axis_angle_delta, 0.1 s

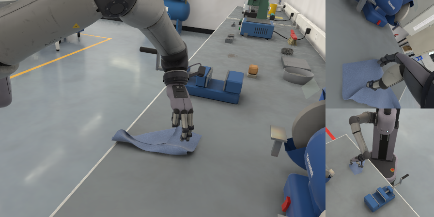R 498 -210 842, 1 1 -100, -26 -97 -1, 57, tips 12 5 105, 19 74 105, 5 74 105, -8 34 55. Camera 161 -702 1197, 44 78 -45, 89 -45 8

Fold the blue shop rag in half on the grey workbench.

position: 0.9 0.3 0.8; rotation: 0.00 0.01 -1.00 12.0; gripper: 5.7; thumb: 0.0 0.0 0.0; index: 0.0 0.0 0.0; middle: 0.0 0.0 0.0; ring: 0.0 0.0 0.0
